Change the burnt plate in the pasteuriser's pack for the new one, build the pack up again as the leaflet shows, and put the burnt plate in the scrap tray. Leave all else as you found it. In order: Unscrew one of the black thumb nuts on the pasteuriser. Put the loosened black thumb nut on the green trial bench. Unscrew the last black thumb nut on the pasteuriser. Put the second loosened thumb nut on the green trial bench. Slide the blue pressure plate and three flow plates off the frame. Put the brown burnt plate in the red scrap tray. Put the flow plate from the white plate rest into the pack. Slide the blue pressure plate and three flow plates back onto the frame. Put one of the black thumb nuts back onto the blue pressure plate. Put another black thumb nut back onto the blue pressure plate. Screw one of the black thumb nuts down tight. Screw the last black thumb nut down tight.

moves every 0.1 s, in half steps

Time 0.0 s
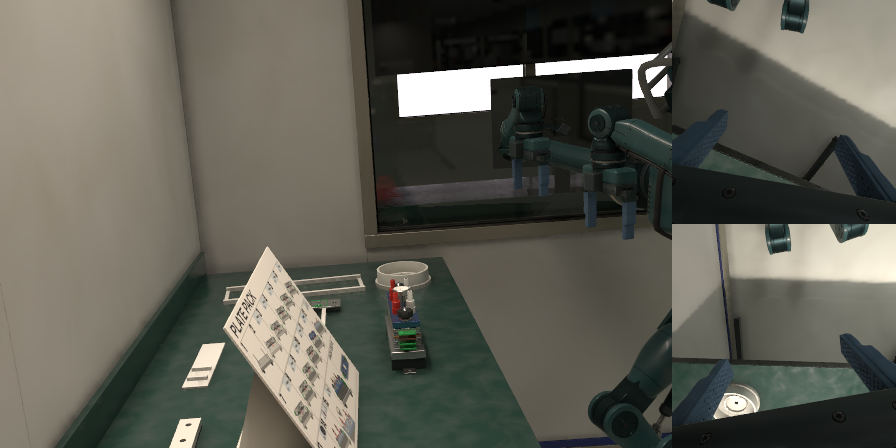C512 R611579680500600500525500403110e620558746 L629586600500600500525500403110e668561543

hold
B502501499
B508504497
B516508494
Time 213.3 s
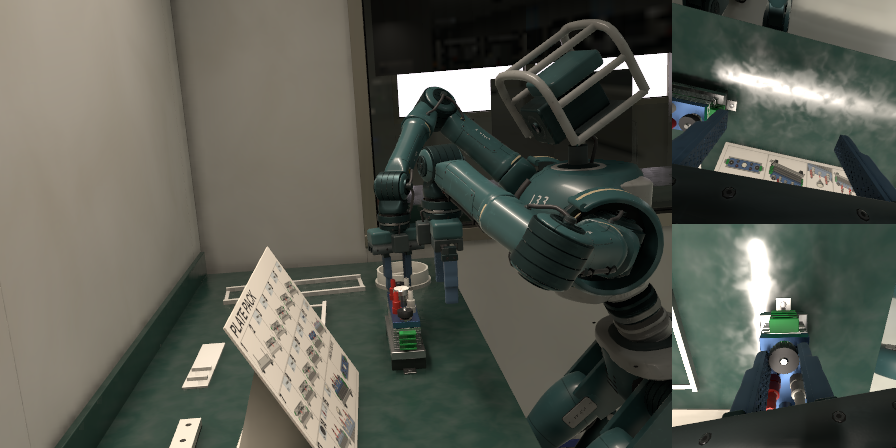C512 R524614620500600500599500516029e556525680 L539592546500600500498500400110e564560479

hold
hold
R499502502500500500515
R499502502500500500509
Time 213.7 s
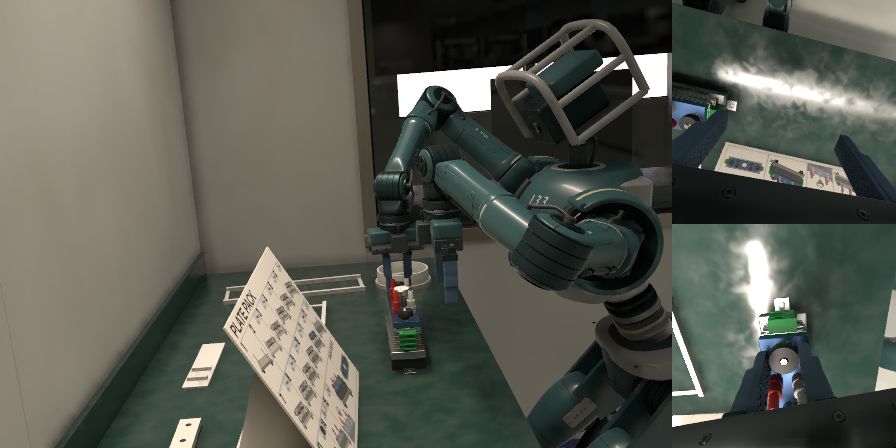C512 R524614620500600500599500513029e556525680 L539592546500600500498500400110e564560479

hold
hold
R501498498500496500500
R500484500500484500500
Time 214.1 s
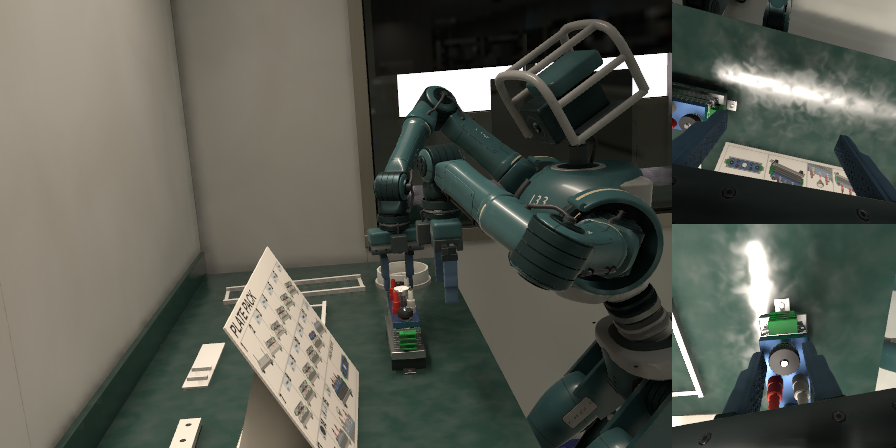C512 R524614621500600500599500514038e556525680 L539592546500600500498500400110e564560479

R498472499500466500500
R498478499500434500500e499508515
R498492499500406500500
R500498500500394500500
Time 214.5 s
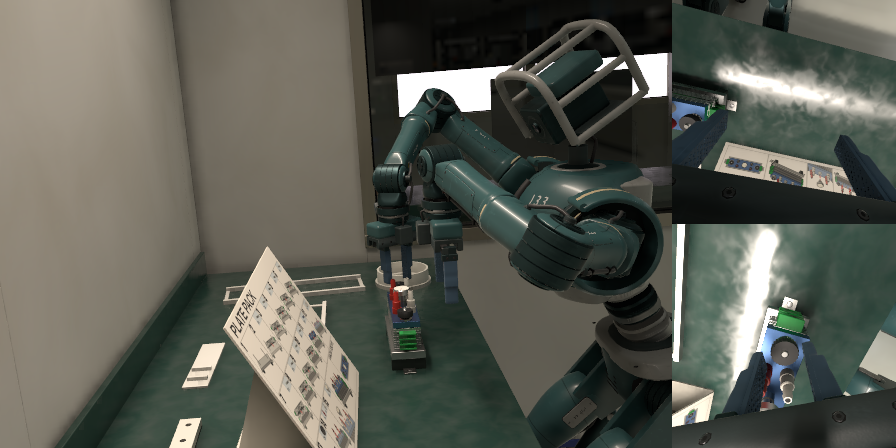C512 R524610620500600500582500557038e556527683 L539592546500600500498500400110e564560479

R500500500500390500500
R500500500499392502500
R500500500499392502500
R500502500500392500500e488526511
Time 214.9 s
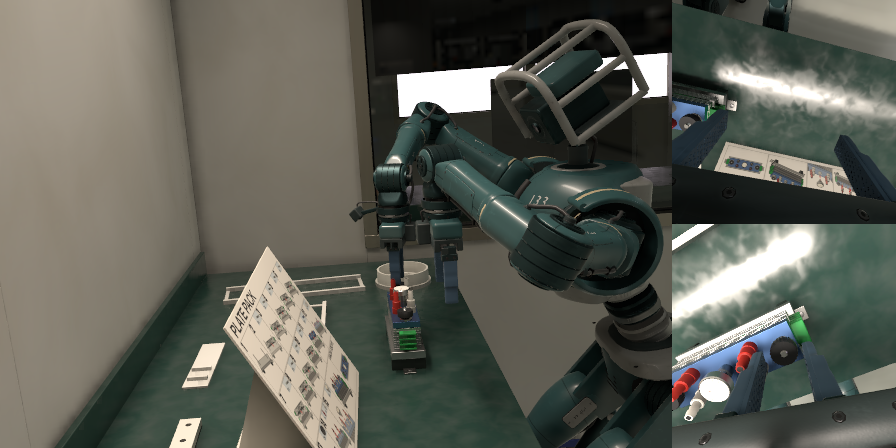C512 R524610621500600500512500599038e552535688 L539592546500600500498500400110e564560479

R500502500500392500500
R500500500500392500500
R500502500500392500500
R500502500500394500500e489522507
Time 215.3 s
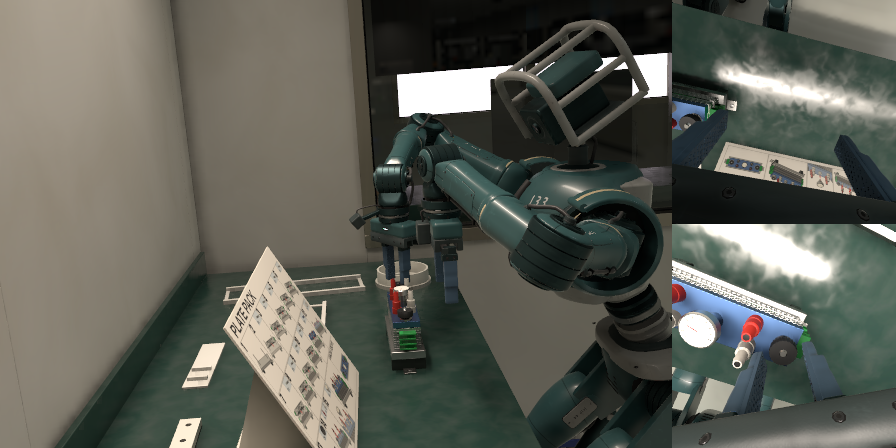C512 R524610621500600500435500576038e549541690 L539592546500600500498500400110e564560479

R500500500500394500500
R500498500500392500500
R500500500500392500500e494520506
R500500500500392500500
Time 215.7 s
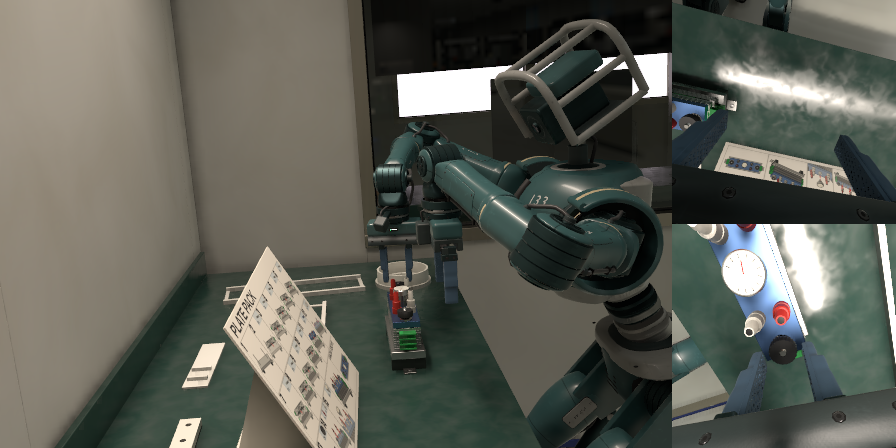C512 R524610621500600500401500515038e548545692 L539592546500600500498500400110e564560479

R500500500500392500500
R502500501500394500500
R502500501500392500500e495516503
R500500500500392500500
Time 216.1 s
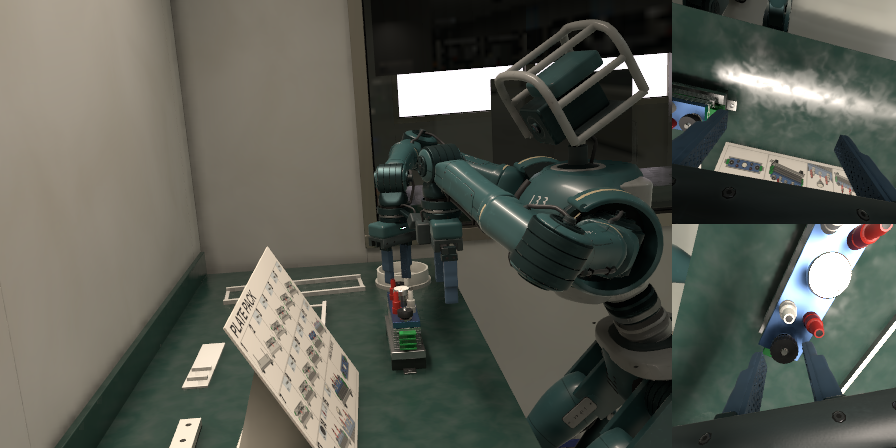C512 R524610621500600500429500430038e546550693 L539592546500600500498500400110e564560479

R501500498500392500500
R500500500500392500500e494516500
R500500500500392500500
R500500500500392500500
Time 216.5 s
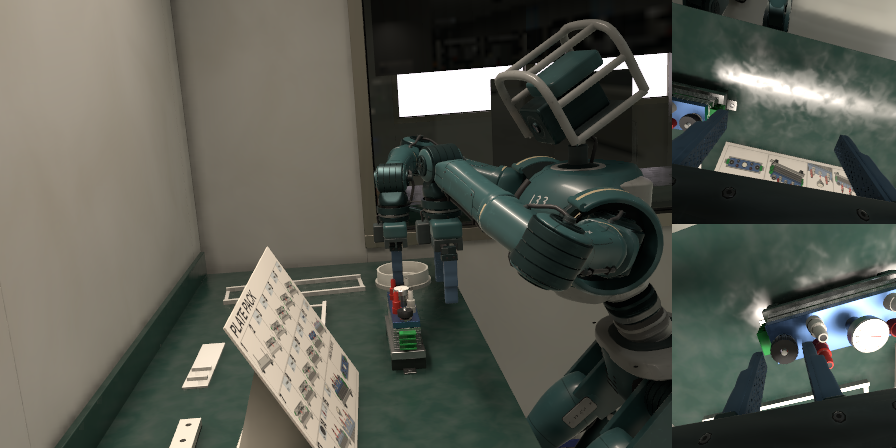C512 R524609621500600499504499400038e545554693 L539592546500600500498500400110e564560479

R500502500500392500500e494516498
R500500500500392500500
R500502500502396501500
R500514500500422500500
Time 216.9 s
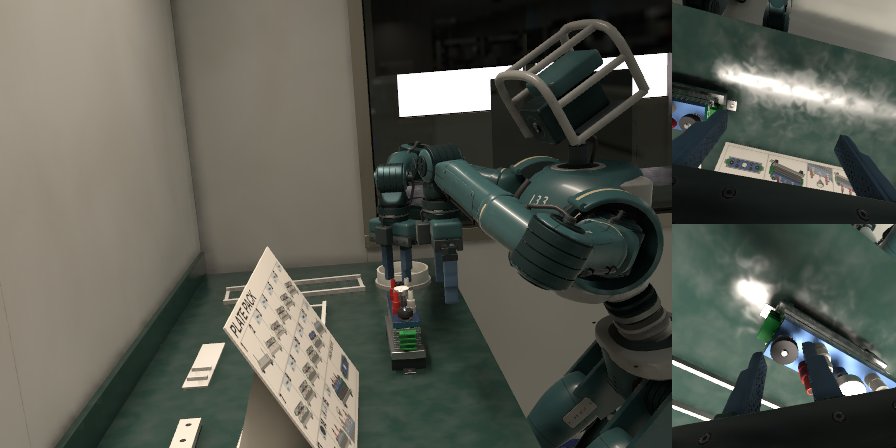C512 R524610621500600500575500434038e544558693 L539592546500600500498500400110e564560479

R502526501500452500500
R502522501500476500500
R502512501
hold
